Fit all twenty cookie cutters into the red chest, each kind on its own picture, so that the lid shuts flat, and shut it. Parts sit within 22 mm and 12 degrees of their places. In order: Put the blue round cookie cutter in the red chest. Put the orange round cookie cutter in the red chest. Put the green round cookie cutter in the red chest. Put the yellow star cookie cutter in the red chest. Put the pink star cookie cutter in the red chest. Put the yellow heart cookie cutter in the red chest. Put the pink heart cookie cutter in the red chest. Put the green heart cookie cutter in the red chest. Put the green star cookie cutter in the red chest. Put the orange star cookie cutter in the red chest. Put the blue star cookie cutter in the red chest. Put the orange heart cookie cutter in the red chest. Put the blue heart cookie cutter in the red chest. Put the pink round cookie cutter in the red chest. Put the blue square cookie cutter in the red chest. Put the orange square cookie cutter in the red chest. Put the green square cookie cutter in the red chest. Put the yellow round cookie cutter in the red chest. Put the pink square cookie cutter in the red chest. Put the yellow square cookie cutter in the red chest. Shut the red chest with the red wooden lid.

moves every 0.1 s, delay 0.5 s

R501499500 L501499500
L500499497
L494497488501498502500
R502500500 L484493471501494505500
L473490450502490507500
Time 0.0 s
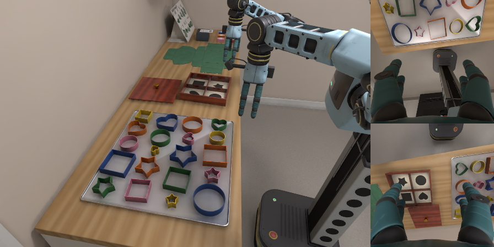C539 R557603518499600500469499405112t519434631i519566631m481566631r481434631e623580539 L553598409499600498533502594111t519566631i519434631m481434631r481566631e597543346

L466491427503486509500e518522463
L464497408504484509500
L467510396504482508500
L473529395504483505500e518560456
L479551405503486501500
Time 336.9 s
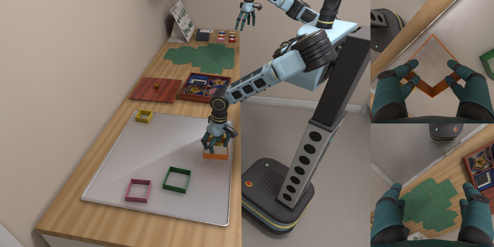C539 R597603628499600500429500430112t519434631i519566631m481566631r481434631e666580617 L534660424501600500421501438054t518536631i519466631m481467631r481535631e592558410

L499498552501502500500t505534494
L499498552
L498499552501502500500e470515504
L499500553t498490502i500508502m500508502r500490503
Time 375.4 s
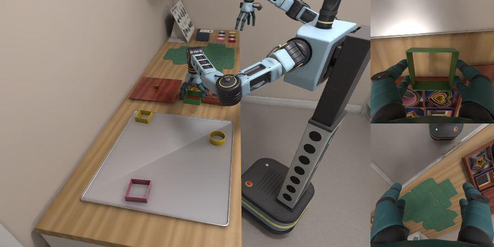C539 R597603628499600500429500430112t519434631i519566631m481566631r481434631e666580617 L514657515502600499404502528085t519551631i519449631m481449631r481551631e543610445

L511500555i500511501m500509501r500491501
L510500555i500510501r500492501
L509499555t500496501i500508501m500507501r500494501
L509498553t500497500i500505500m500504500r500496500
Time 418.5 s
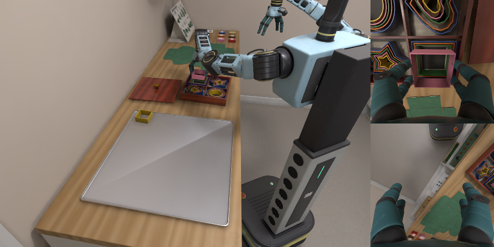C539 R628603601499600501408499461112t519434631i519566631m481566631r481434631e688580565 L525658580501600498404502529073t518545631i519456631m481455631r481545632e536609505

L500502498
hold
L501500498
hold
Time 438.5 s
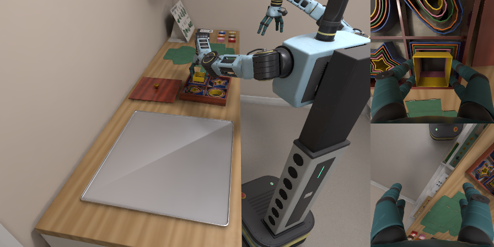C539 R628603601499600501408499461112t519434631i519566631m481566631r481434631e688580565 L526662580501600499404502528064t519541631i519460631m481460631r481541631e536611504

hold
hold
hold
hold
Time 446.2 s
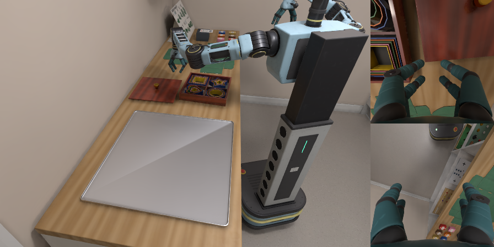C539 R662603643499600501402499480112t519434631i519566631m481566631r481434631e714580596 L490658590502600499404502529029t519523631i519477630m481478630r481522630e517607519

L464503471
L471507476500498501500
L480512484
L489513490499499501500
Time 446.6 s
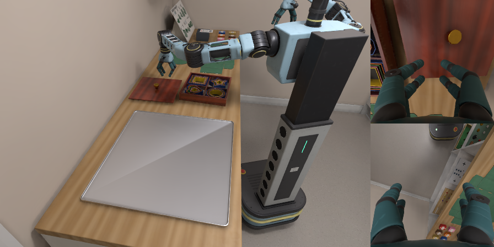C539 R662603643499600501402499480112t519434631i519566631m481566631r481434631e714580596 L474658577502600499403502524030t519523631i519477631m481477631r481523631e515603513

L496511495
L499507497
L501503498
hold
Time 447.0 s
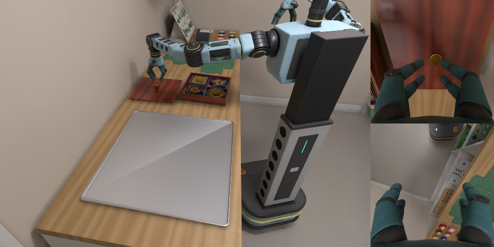C539 R662603643499600501402499480112t519434631i519566631m481566631r481434631e714580596 L461660567502600500402502521030t519523631i519477631m481477631r481523631e515602513

hold
hold
hold
hold
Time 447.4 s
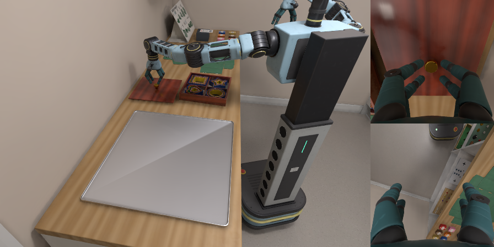C539 R662603643499600501402499480112t519434631i519566631m481566631r481434631e714580596 L459664566502600499402502520030t519523631i519477631m481477631r481523631e515604515

L503499499
hold
hold
hold
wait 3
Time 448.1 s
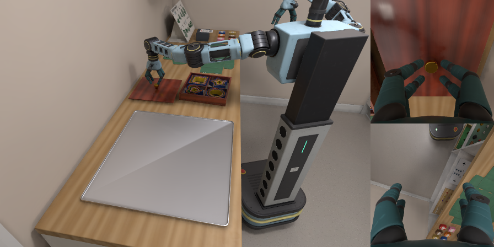C539 R662603643499600501402499480112t519434631i519566631m481566631r481434631e714580596 L459664566502600499402502520030t519523631i519477631m481477631r481523631e515604514

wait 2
L502500500501499500500
L503502500
L503506500
L502509499500499501500
L502511499
L502511499
L502509499
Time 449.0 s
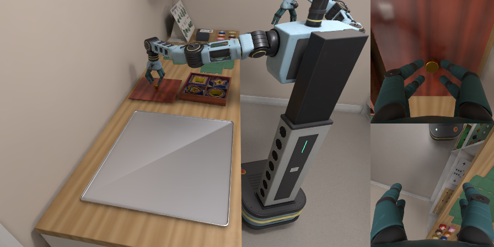C539 R662603643499600501402499480112t519434631i519566631m481566631r481434631e714580596 L459664566502600499402502520030t519523631i519477631m481477631r481523631e515604514

L501507499
hold
hold
hold
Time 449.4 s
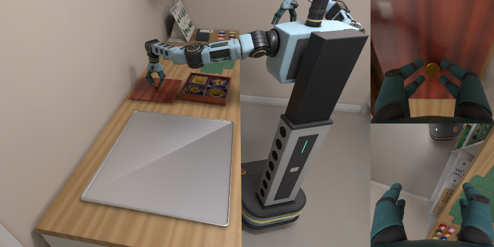C539 R662603643499600501402499480112t519434631i519566631m481566631r481434631e714580596 L459667566501600499402501519030t519523631i519477631m481477631r481523631e516605514

Lt500496500i500506500m500506500r500494500
hold
Lt500495500i500506500m500506500r500494500
Lt500496500i500506500m500506500r500494500
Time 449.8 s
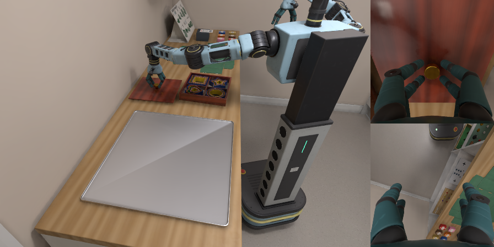C539 R662603643499600501402499480112t519434631i519566631m481566631r481434631e714580596 L459670566501600499402501519030t519523631i519477631m481477631r481523631e516606515

Lt500496500i500506500m500506500r500494500
Lt500495500i500506500m500506500r500494500
Lt500496500i500506500m500501500r500494500
Lt500495500i500506499r500499499
Lt500495500i500506499r500500499
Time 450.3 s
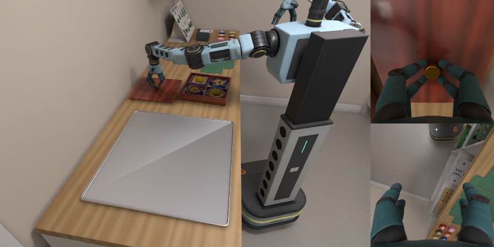C539 R662603643499600501402499480112t519434631i519566631m481566631r481434631e714580596 L459670566501600499402501519019t519518631i519483631m481483631r481517631e516606515

Lt500495500i500507499
Lt500495500
Lt500495500
Lt500496498i500508496m500508497r500494498
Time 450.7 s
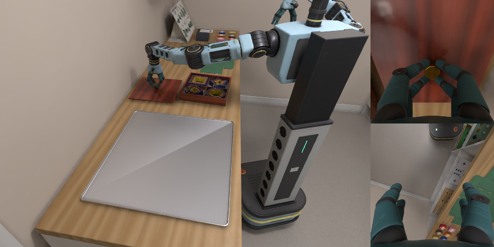C539 R662603643499600501402499480112t519434631i519566631m481566631r481434631e714580596 L459670566501600499402501519008t519513631i519488632m481486632r481512632e516606515

Lt500489494i500519490m500520491r500482492
L502499499t500483489i500529481m500530483r500472484
Lt500487493i500523487m500523488r500477488
Lm500519490r500480490
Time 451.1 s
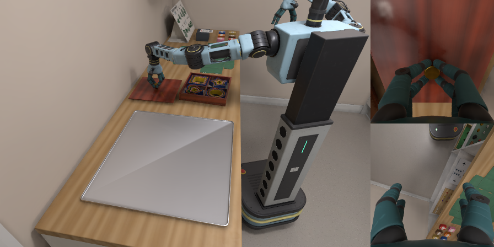C539 R662603643499600501402499480112t519434631i519566631m481566631r481434631e714580596 L459670566501600499402501518001t519508632i519491632m481486632r481513631e516606515

hold
hold
hold
hold
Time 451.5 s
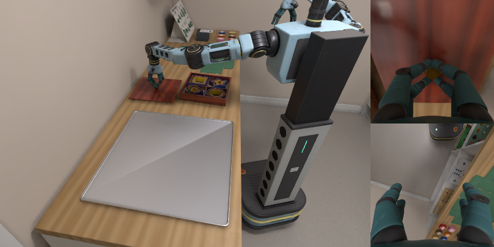C539 R662603643499600501402500480112t519434631i519566631m481566631r481434631e714580596 L459670566501600499402501519000t520505629i519494631m481492629r481509630e516606515

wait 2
L501496498
L501494498
L502491499
L503489499
L504488499
L503487499t499487493i500525485m500521488r500477487
L502488499t499485492i500527483m500523486r500474485
L502491499t499483490i500530480m500526484r500472483
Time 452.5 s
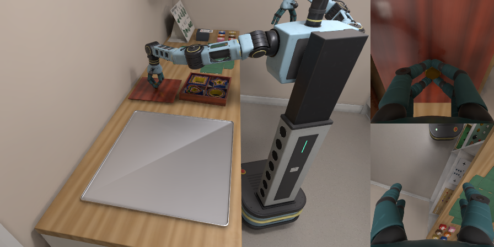C539 R662603643499600501402500480112t519434631i519566631m481566631r481434631e714580596 L459670566501600499402501519000t520505629i519494631m481492629r481510630e516606515

hold
hold
hold
hold
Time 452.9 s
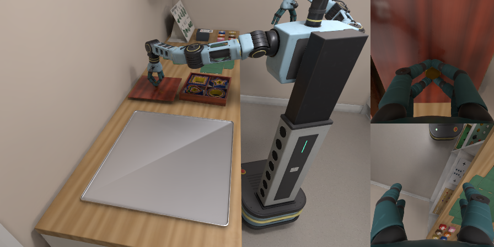C539 R662603643499600501402500480112t519434631i519566631m481566631r481434631e714580596 L460667566501600499402501519000t520505629i519494631m481493629r481510630e515604513

L502496499
L502494499
L502489499
L501484499
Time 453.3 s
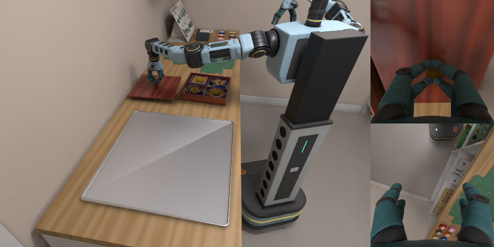C539 R662603643499600501402500480112t519434631i519566631m481566631r481434631e714580596 L460665566501600499402501519000t520504629i519494631m481494629r481509630e515604513

L501479499
L502477499
L502478499
L502480498
L505486498
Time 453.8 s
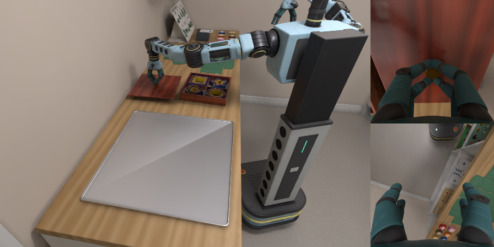C539 R662603643499600501402500480112t519434631i519566631m481566631r481434631e714580596 L460663566501600499402501519000t520504629i519494631m481494629r481509630e515603513

L508491498
L516495497
L523496497500501500500
L531497496
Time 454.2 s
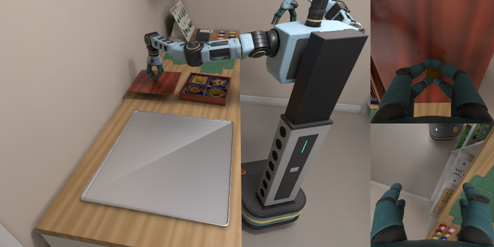C539 R662603643499600501402500480112t519434631i519566631m481566631r481434631e714580596 L460656566501600499402501519000t520504629i519494631m481494629r481509630e515601513

L538497495500502500500
L542497495
L545497496
L545497497500501499500e504466486
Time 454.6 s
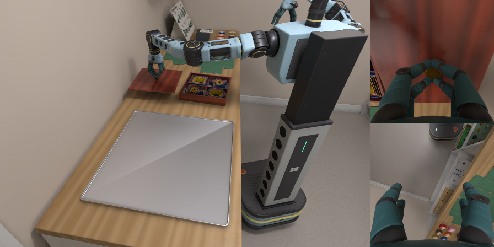C539 R662603643499600501402500480112t519434631i519566631m481566631r481434631e714580596 L462654566501600499402501519000t520504629i519494631m481494629r481509630e514599510

L545498497
L545498496500502498500
L544498496
L544498495500502499500
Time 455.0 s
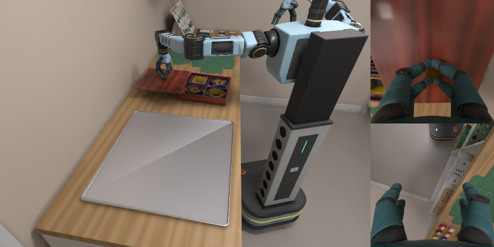C539 R662603643499600501402500480112t519434631i519566631m481566631r481434631e714580596 L474654565500600499402500520000t520504629i519494631m481494629r481509630e514589501

L543498495
L543498495m500523485
L543498496500501499500
L543498496501502499500
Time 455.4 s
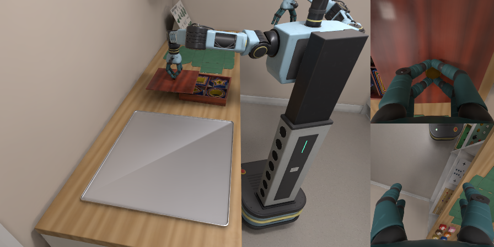C539 R662603643499600501402500480112t519434631i519566631m481566631r481434631e714580596 L489654565500600499402500522000t520504629i519494631m481495629r481508630e515578496

L543498496
L543499495500502500500
L543498495
L543498495500501500500
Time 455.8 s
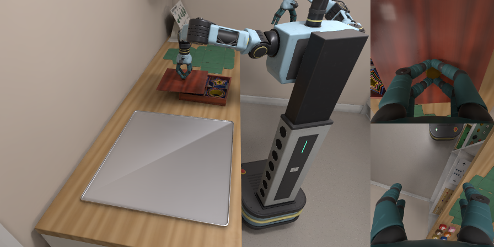C539 R662603643499600501402500480112t519434631i519566631m481566631r481434631e714580596 L504654563500600499403500523000t520504629i519494631m481496629r481508630e517571494

L540498496
L535499496500501499500
L527501497
L519503497500501499500
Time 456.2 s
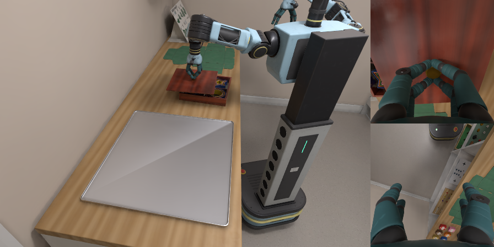C539 R662603643499600501402500480112t519434631i519566631m481566631r481434631e714580596 L518654562500600499403500525000t520504629i519494631m481496629r481508630e519567492

L513505498
L508504499
L505503499
hold
